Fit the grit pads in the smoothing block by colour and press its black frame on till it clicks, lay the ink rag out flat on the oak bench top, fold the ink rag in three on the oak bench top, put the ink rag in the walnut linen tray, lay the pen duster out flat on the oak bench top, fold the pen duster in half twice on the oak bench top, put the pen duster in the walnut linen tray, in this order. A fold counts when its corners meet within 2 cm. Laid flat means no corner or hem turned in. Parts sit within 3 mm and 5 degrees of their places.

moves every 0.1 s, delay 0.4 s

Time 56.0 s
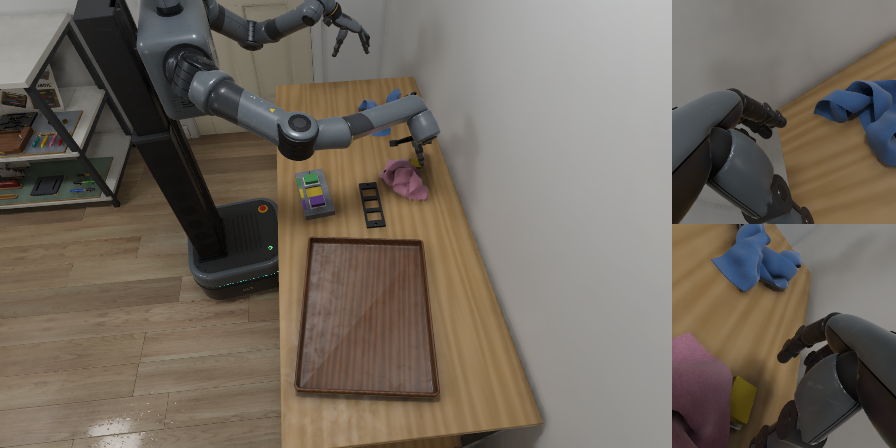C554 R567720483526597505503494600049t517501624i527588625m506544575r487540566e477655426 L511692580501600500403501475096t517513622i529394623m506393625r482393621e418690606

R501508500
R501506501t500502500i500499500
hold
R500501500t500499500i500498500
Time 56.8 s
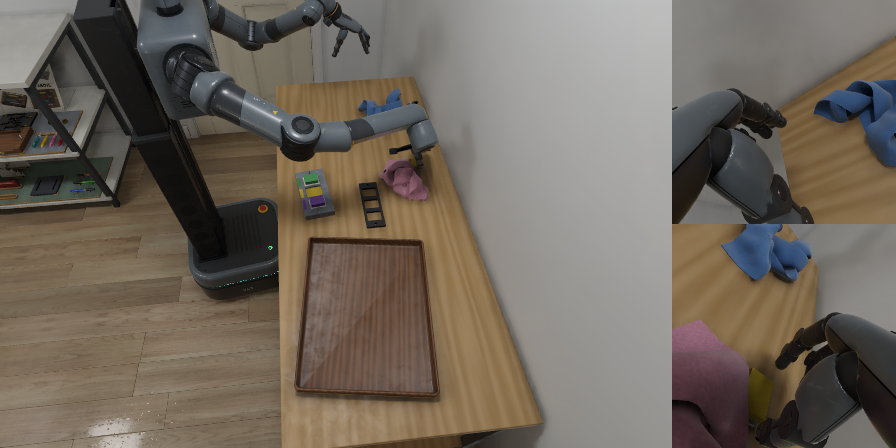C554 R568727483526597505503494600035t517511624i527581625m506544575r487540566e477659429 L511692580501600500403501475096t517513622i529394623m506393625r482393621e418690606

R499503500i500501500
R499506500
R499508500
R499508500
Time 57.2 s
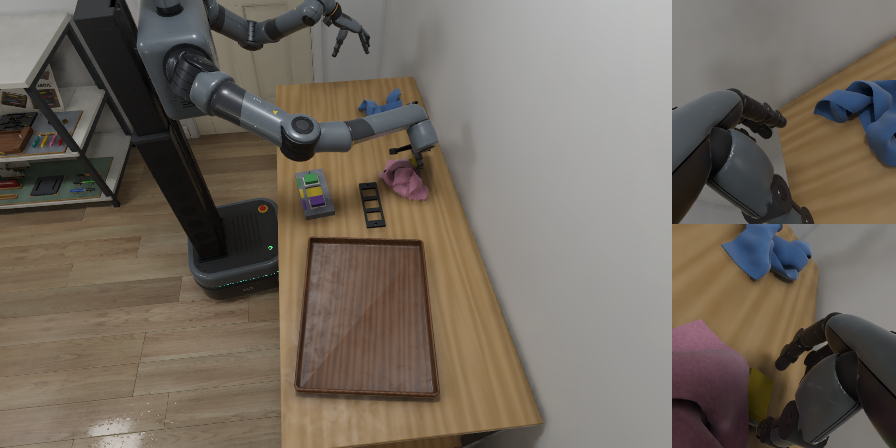C554 R568727483526597505503494600033t517512624i527580625m506544575r487540567e477659429 L511692580501600500403501475096t517513622i529394623m506393625r482393621e418690606

R499508500
R499507500
R499506500
hold
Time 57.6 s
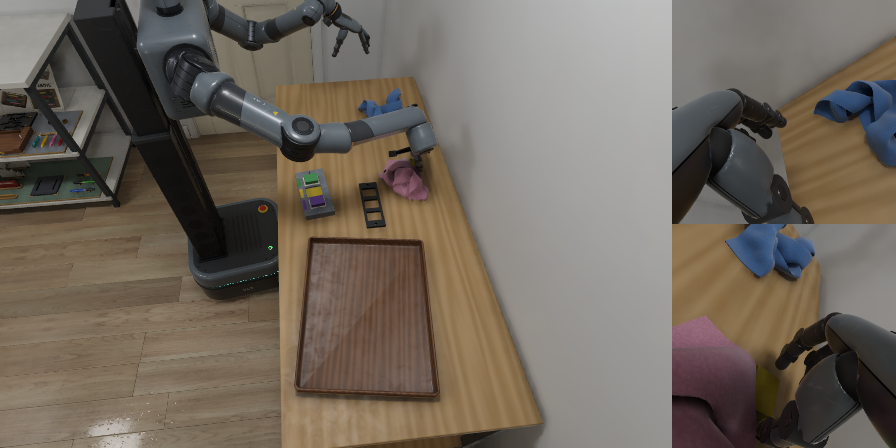C554 R568730483526597505503494600034t517512624i527580625m506544575r487540567e477660430 L511692580501600500403501475096t517513622i529394623m506393625r482393621e418690606

R500501500
hold
hold
Rt500502500i500498500
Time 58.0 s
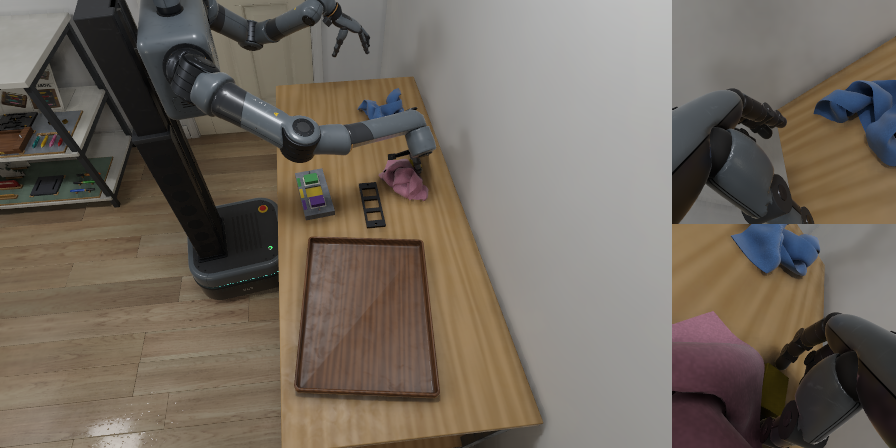C554 R567733483526597505503494600034t517512624i527580625m506544575r487540567e477661431 L511692580501600500403501475096t517513622i529394623m506393625r482393621e418690606

Rt500505500i499495500
hold
Rt500504500i500495500
Rt500504500i500495500
Rt500504500i500495500
Rt500501500i500498500
Rt500508498i499491498m500500498r500500498
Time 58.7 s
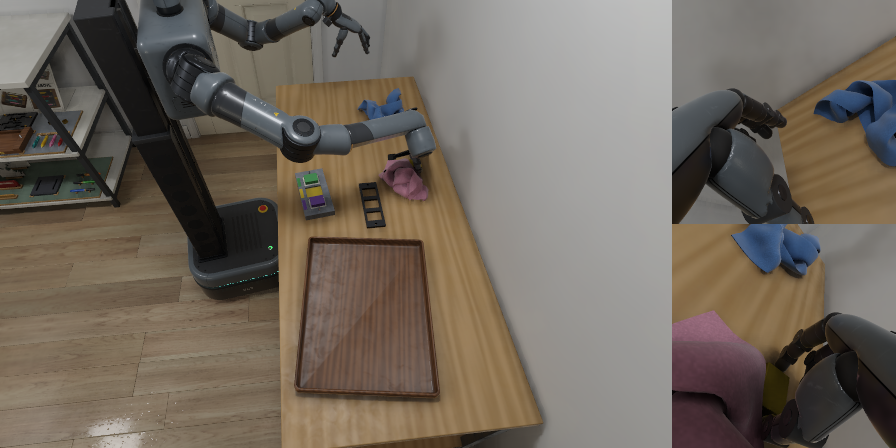C554 R567733483526597505503494600028t517515624i526576625m506544575r487540567e477662431 L511692580501600500403501475096t517513622i529394623m506393625r482393621e418690606

Rt501516497i499484496m500500497r500500497
Rt502520496i499481495m500500497r500500497
Rm500500497r500500497
Rm500500497r500500497
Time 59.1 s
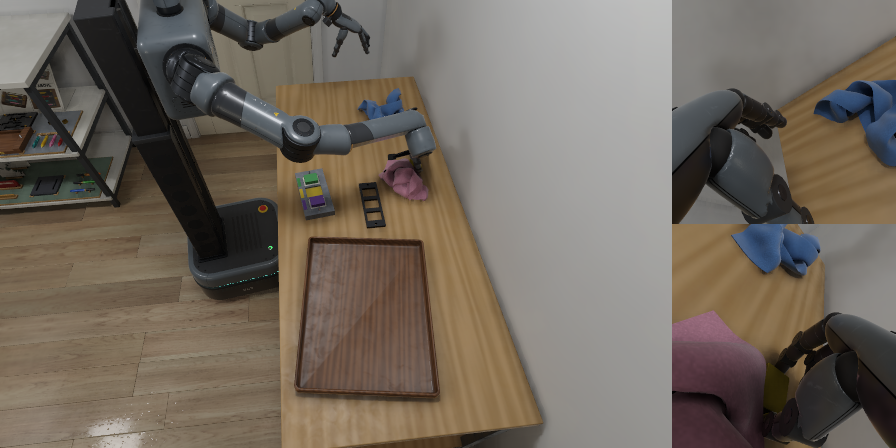C554 R567733483526597505503494600025t517517624i526573625m506544575r487540567e477662431 L511692580501600500403501475096t517513622i529394623m506393625r482393621e418690606

R501499500m500500497r500500497
R503499501m500500497r500500497
R504498502
R505497502t503519496i498481495m500500497r500501497
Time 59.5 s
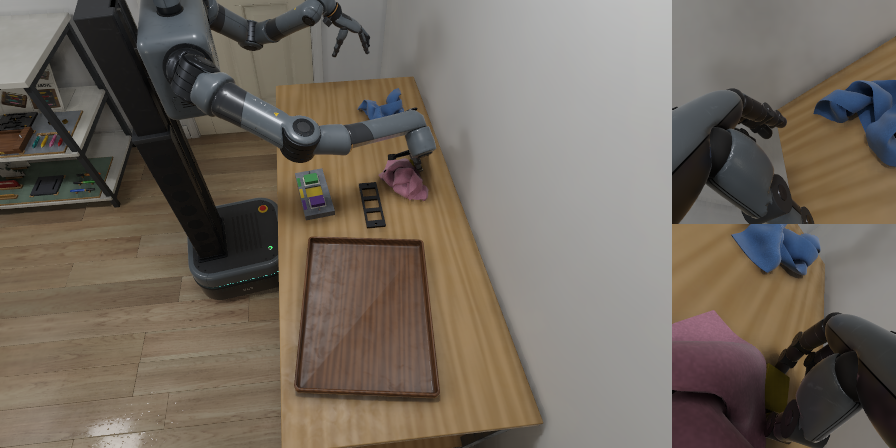C554 R568733483526597505503494600023t515519623i526571625m506544572r487540564e477662431 L511692580501600500403501475096t517513622i529394623m506393625r482393621e418690606

R505496501
R504495501m500500497r500501498
R502493501
R501493501
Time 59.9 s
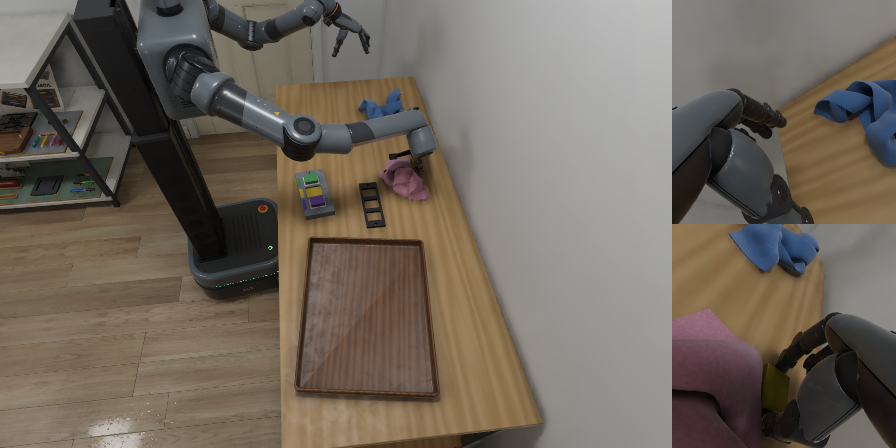C554 R569733483526597505503494600023t515519623i526571625m506544568r487540560e478662432 L511692580501600500403501475096t517513622i529394623m506393625r482393621e418690606

R501494500m500501498r500501499
R500495500
R500496500
hold
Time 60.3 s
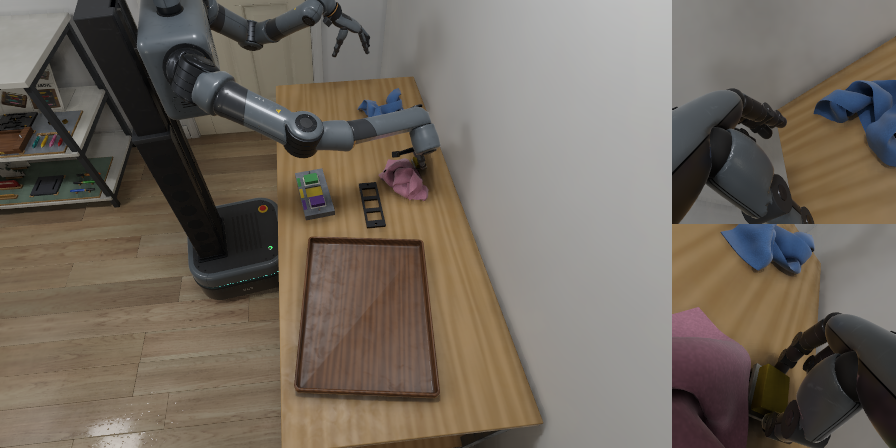C554 R570731484526597505503494600022t514519623i526571625m506544565r487542557e479661434 L511692580501600500403501475096t517513622i529394623m506393625r482393621e418690606

hold
hold
R500499500 L500498500
R500494500e501491499 L500494500e500495500
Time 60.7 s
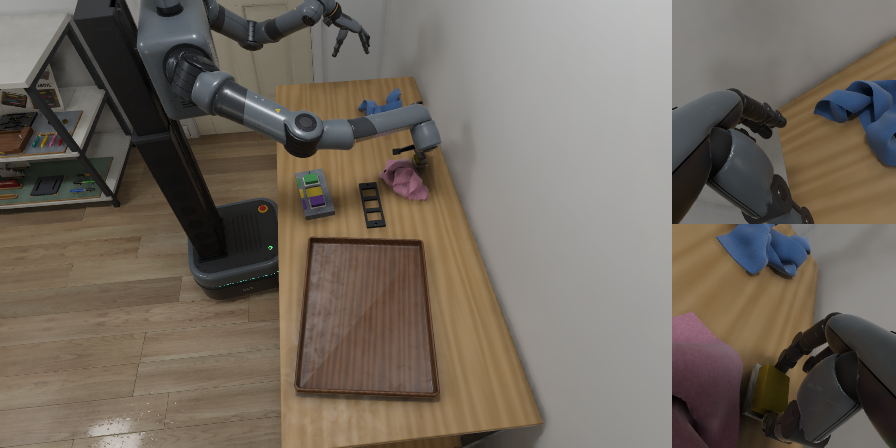C554 R570728484526597505503494600023t514519623i526571625m506545563r486542557e479660434 L511692580501600500403501475096t517513622i529394623m506393625r482393621e418690606

R500487500e501484499 L499487500e500487500
R500480500e500480499 L499480500e500481500
R499475501e499478497 L499475500e502478500
R499474500e499478497 L500475500e502479500
R500478500e499480499 L500479500e501480500
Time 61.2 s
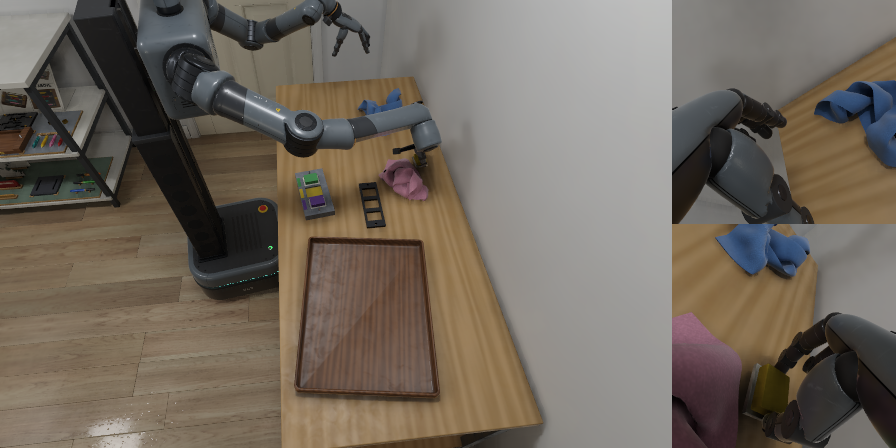C554 R571728484526597505503494600023t514519623i526571625m506545563r486542557e479659433 L511691580501600500403501475096t517513622i529394623m506393625r482393621e418689606

R500481500e500481500 L500481500e500480500
R500481500e500480500 L500481500e499480500
R500480500e500480500 L499480501e499480500
R500481500t505519497e500481500 L499481500e499481500
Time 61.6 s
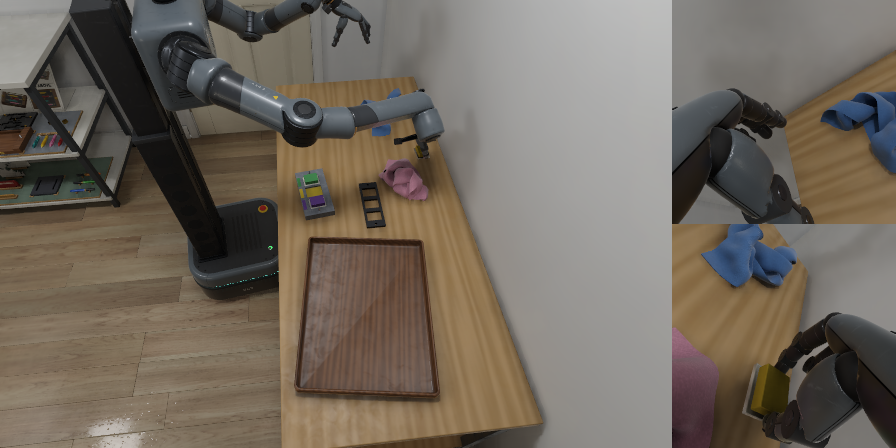C554 R570717484526596505503494600023t514519623i526571625m506545563r486542557e479649433 L511681580501600500403501475096t517513622i529394623m506393625r482393621e419681607

R500481501e500481499 L500481500e500481500
R500481500e500481499 L500482500e500481500
R500482500e499481499 L500482500e499481500
R499484500e499482501 L500484500e498482499
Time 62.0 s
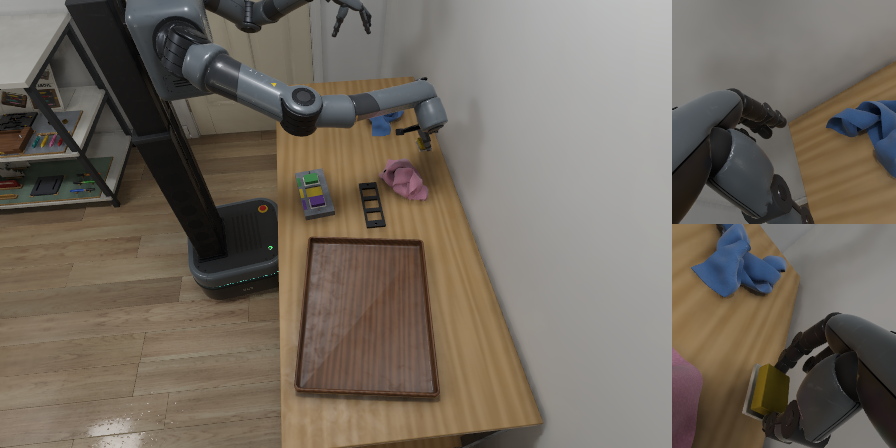C554 R571709484526597504503494600023t514519623i526571625m506545563r486542557e479641433 L511672580501600500403501475096t517513622i529394623m506393625r482393621e419672607

R499490500e500486502 L500489500e497485499
R500496500
hold
hold
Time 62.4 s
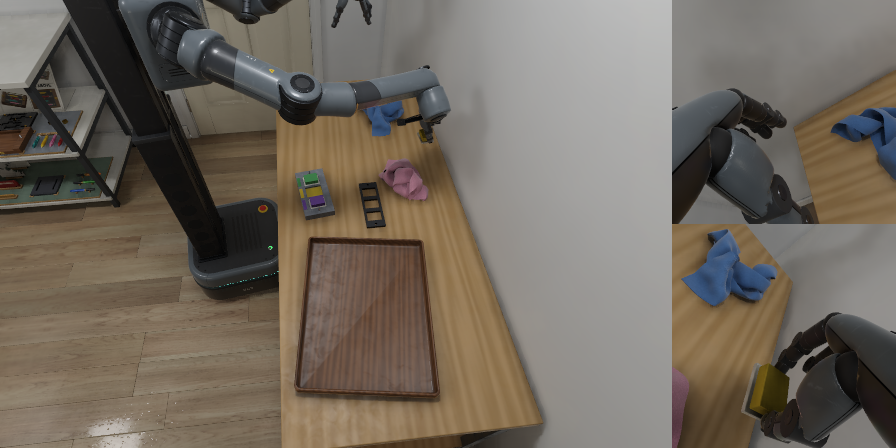C554 R571701484526596505503494600023t516519624i526571625m506545563r486542557e479633433 L511664580501600500403501475096t517513622i529394623m506393625r482393621e419664607

L500499500
hold
R498499499
R497500499500501499500
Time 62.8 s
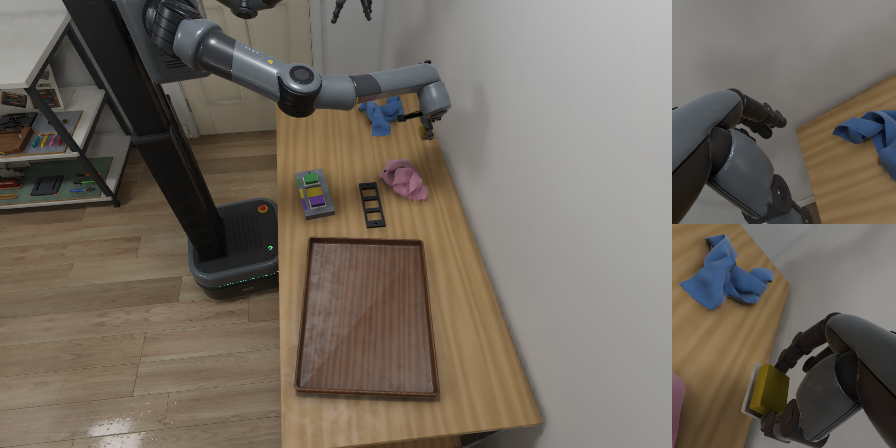C554 R570699484526597505503494600023t516519624i526571625m506545563r486542557e479629434 L511662580501600500403501475096t517513622i529394623m506393625r482393621e418660606

R495501499500503499500
R493501498500504500500
R491501496500504500500
R488501496500505500500
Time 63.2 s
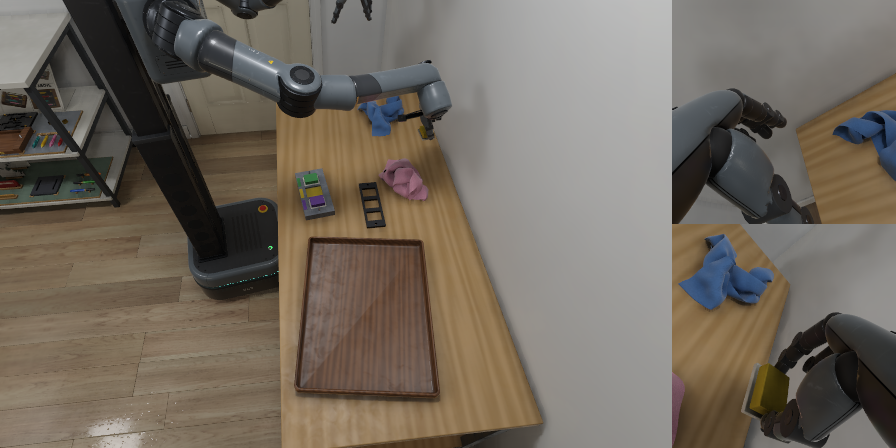C554 R570698484526597505503494600023t516519624i526571625m506545563r486542557e479629433 L511662580501600500403501475096t517513622i529394623m506393625r482393621e418660607

R486502496500506500500
R483503496500508500500
R482502495500509500500t503520496
R480503494500509500500
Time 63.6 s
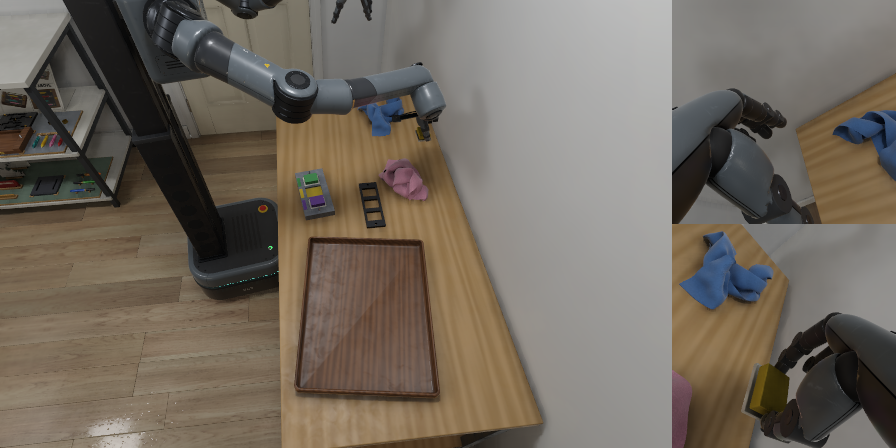C554 R568699483527596503508495600023t516519624i526571625m506545563r486542557e476629427 L511662580501600500403501475096t517513622i529394623m506393625r482393621e418660607

R478504493500510500500
R475505492500512500500
R474504492501513500500
R472505492501513500500
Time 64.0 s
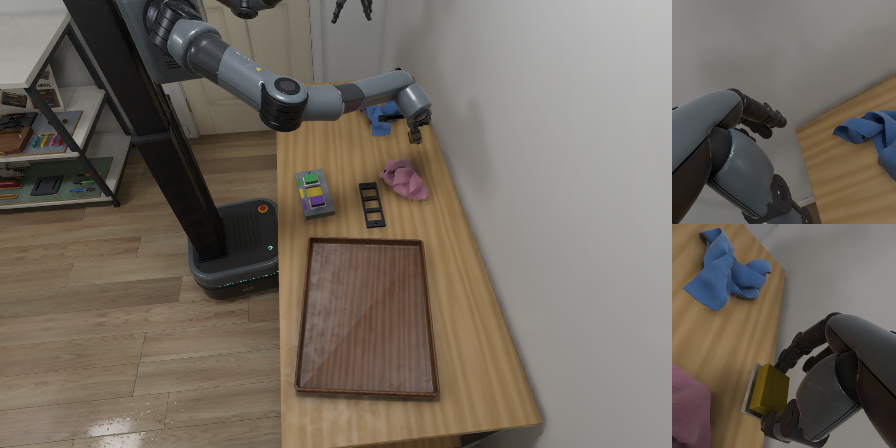C554 R561700480527596500520495598023t516519624i526571625m506545563r486542557e471626418 L511662580501600500403501475096t517513622i529394623m506393625r482393621e418660607

R472505492500513500500
R472505492500513500500
R473505492500513500500
R473506491500514500500
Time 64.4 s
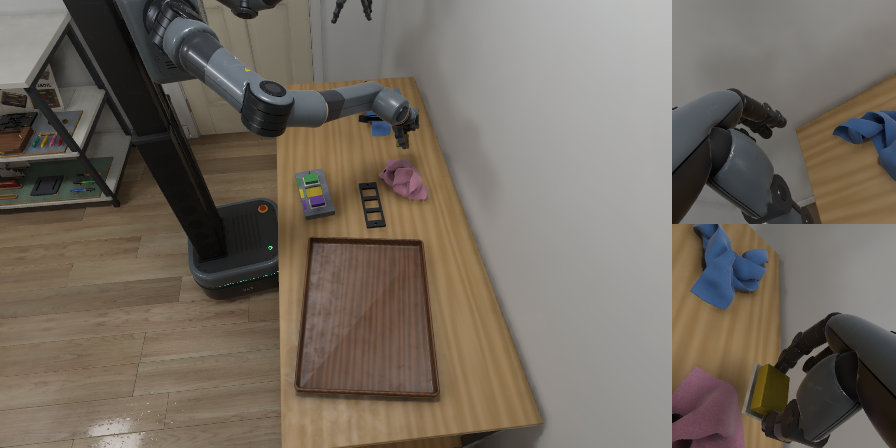C554 R551702477527596495536495593023t515519624i526571625m506545563r486542557e464622408 L511662580501600500403501475096t517513622i529394623m506393625r482393621e418660607

R474505490500514499500
R474505491500514499500
R474505491500513500500
R473506491500513500500
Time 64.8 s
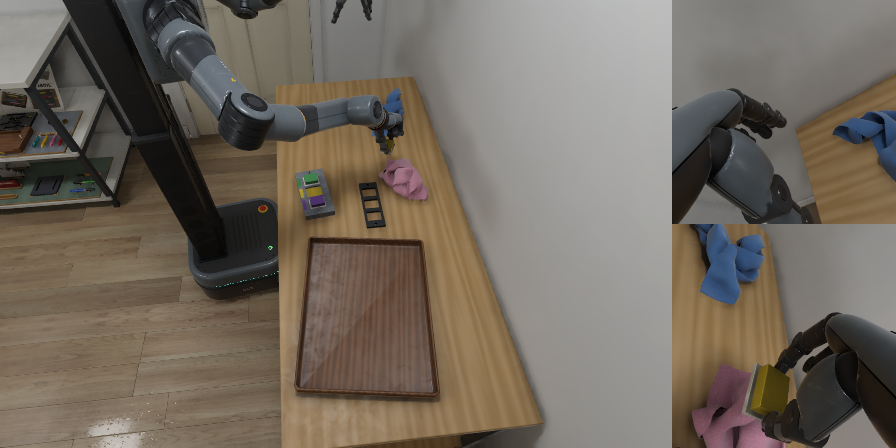C554 R539704473525596490553495584023t515519624i526571625m506545563r486542557e454624400 L511662580501600500403501475096t517513622i529394623m506393625r482393621e418660607

R474506491500514500500e481505493
R474506491500515500500
R475504491500516500500
R474505490499517500500
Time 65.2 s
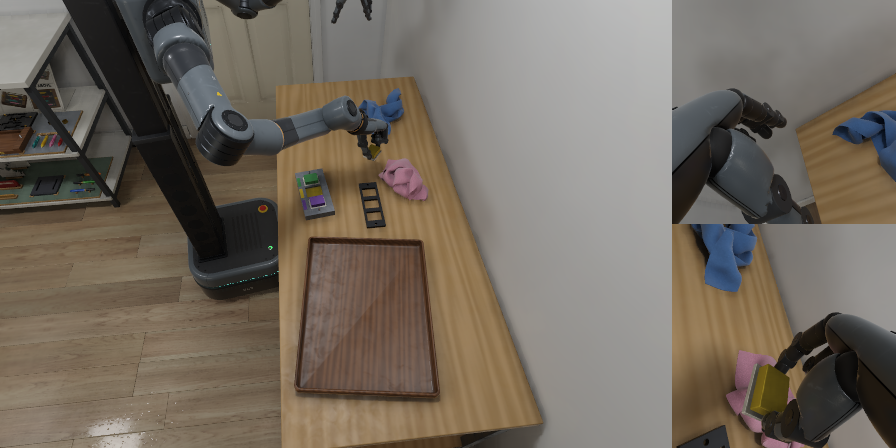C554 R527706468523596485570494572023t515519624i526571625m506545563r486542557e444629395 L511662580501600500403501475096t517513622i529394623m506393625r482393621e418660607

R474504489499517500500
R474504489500517500500
R474505489500517500500
R475505488499517500500e487506498
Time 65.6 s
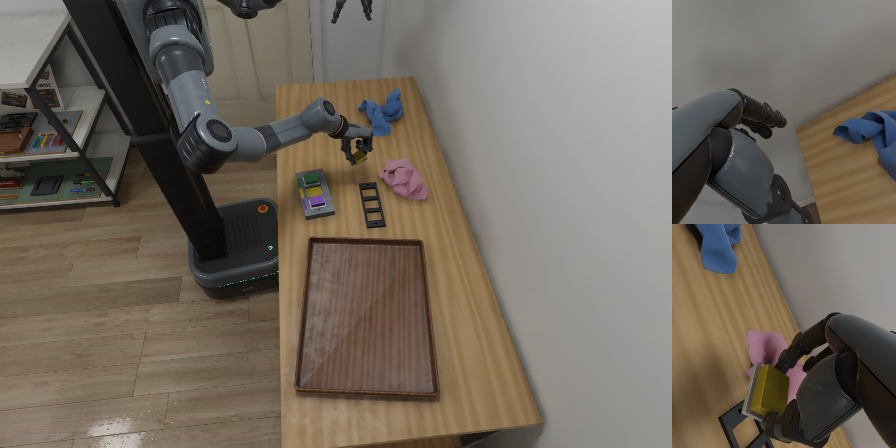C554 R516709464519596481584494554023t515519624i526571625m506545563r486542557e435631392 L511662580501600500403501475096t517513622i529394623m506393625r482393621e418660607

R475505489499516500500
R476506489499514500500
R477507490499511500500
R478507492500508500500
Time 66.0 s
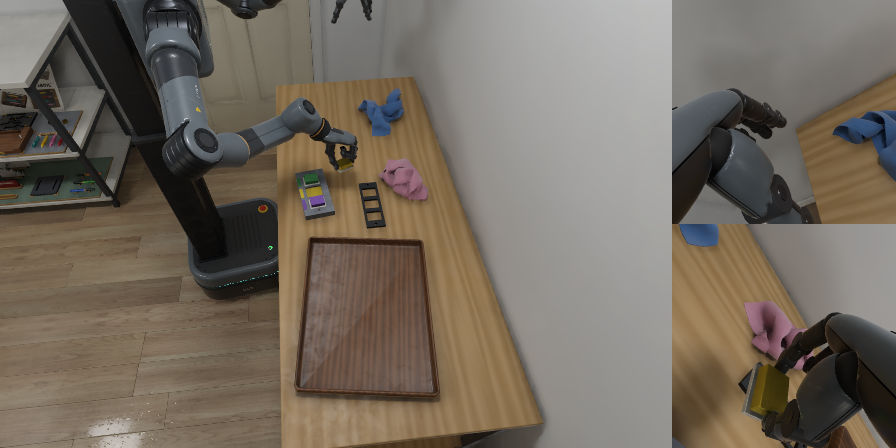C554 R504710458514596477595494531023t515519624i526571625m506545563r486542557e428634391 L511662580501600500403501475096t517513622i529394623m506393625r482393621e418660607

R480507493500506500500
R483507494500504501500
R486507495500503501500
R488508496e496499500
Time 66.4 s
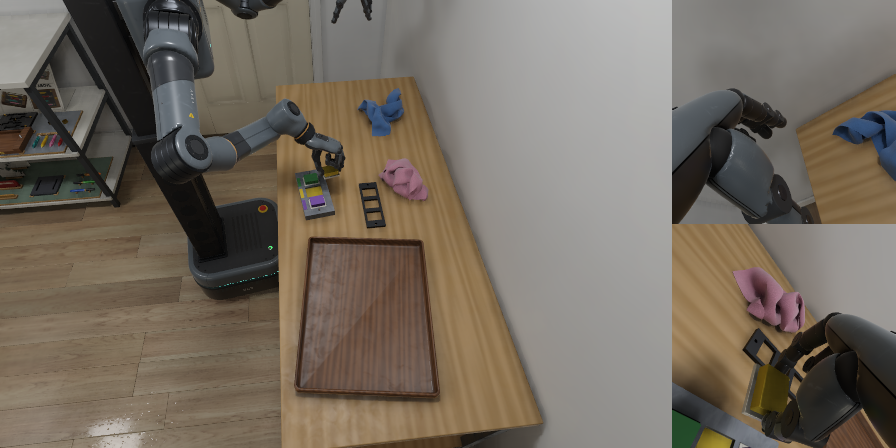C554 R494713453509596473599494511023t515519624i526571625m506545563r486542557e422636390 L511662580501600500403501475096t517513622i529394623m506393625r482393621e418660607

R490509497499500500500
R492509497
R493510498
R495508499
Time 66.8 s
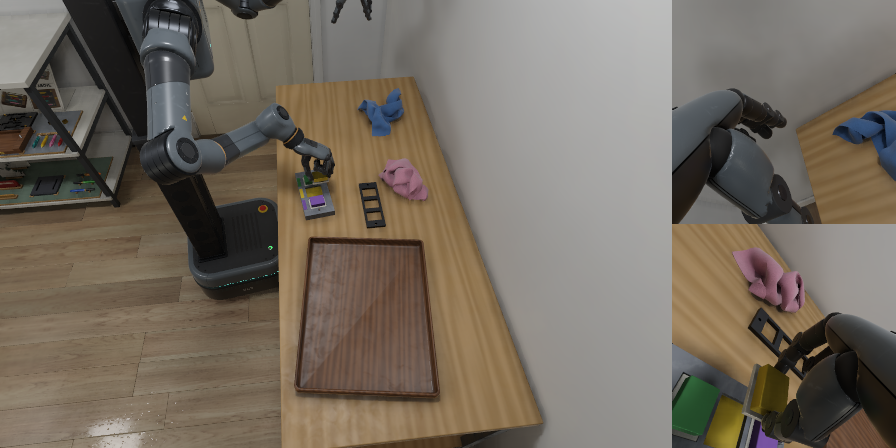C554 R486716451507596473600494504023t515519624i526571625m506545563r486542557e417636389 L511662580501600500403501475096t517513622i529394623m506393625r482393621e418660607

R497504499
hold
R500501500
hold
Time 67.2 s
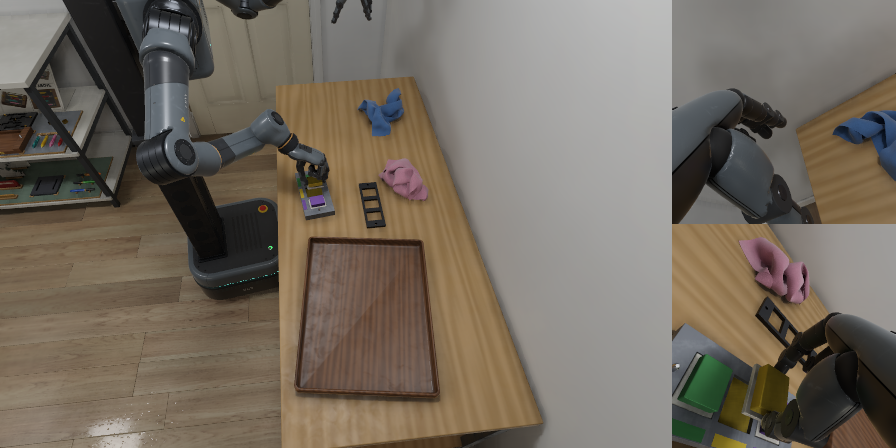C554 R482720449507596472600494504023t515519624i526571625m506545563r486542557e415637389 L511662580501600500403501475096t517513622i529394623m506393625r482393621e418660607

hold
R500501500500501500500
R500503500
R500505500501502499500
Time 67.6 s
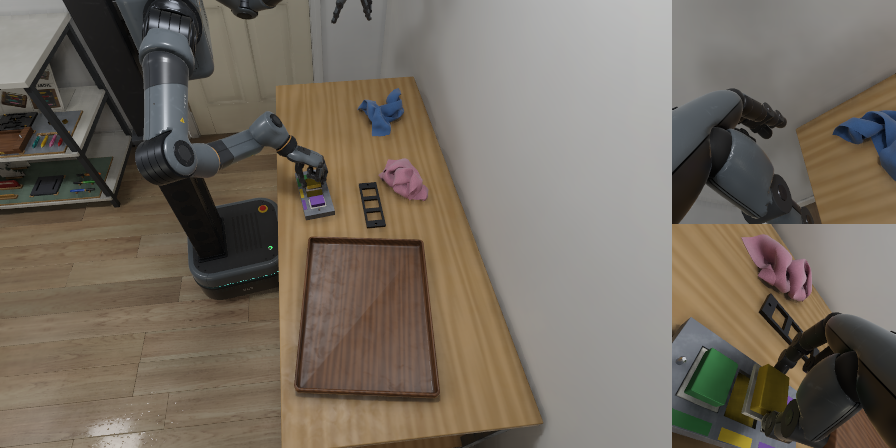C554 R481721449507596472600494504023t515519624i526571625m506545563r486542557e415637389 L511662580501600500403501475096t517513622i529394623m506393625r482393621e418660607

R500507501
R500508500
R500508500
R500506500
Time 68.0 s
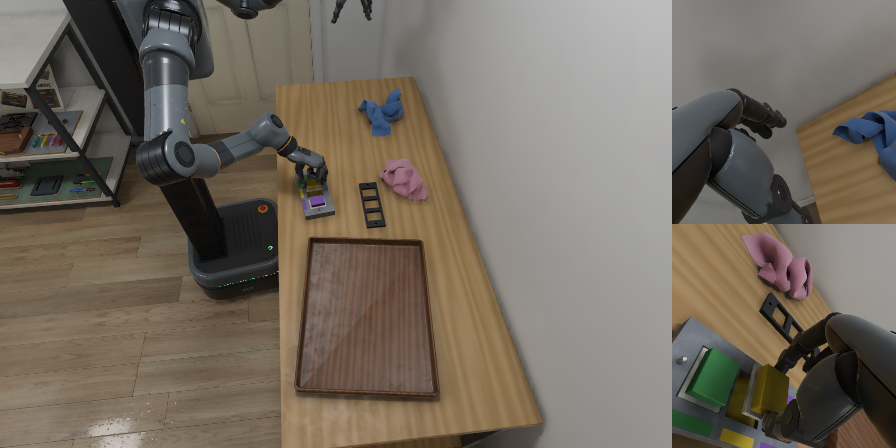C554 R482722449506596472600494503023t515519624i526571625m506545563r486542557e415638390 L511662580501600500403501475096t517513622i529394623m506393625r482393621e418660607

R500504500
R500502500
hold
hold
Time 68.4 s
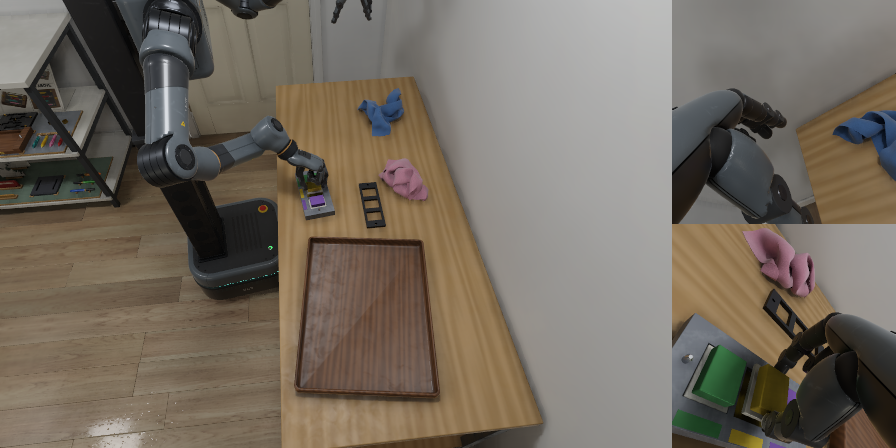C554 R482725449507596473600493501023t515519624i526571625m506545563r486542557e414641391 L511662580501600500403501475096t517513622i529394623m506393625r482393621e418660607

R500500500
R500500499
R500501499
R500502499
R500502500
R500502500
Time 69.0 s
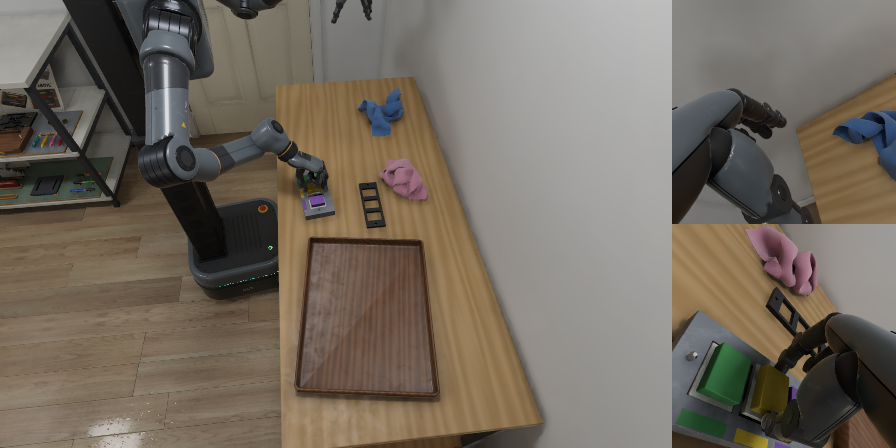C554 R482727449507596473600493501023t515519624i526571625m506545563r486542557e414642391 L511662580501600500403501475096t517513622i529394623m506393625r482393621e418660607

R500502500
R500502500
R500502500
hold
